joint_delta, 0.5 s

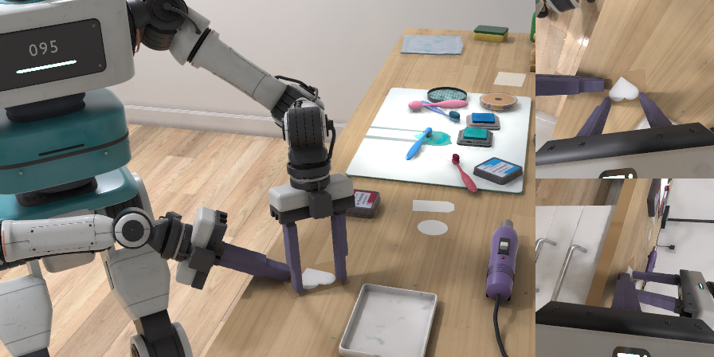R joints 47 2 -81 79 -155 23 -67, 465 270 14, 37 84 -40, 16 36 92, 0. L joints 40 42 -32 95 51 -101 22, 515 315 16, 15 -1 -99, 9 100 0, 67. Torso joints 280. Camera 1435 -189 742, -81 37 -46, 44 90 -5

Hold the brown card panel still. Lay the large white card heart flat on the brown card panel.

R501498497495503502499501 L496500500499498505499510
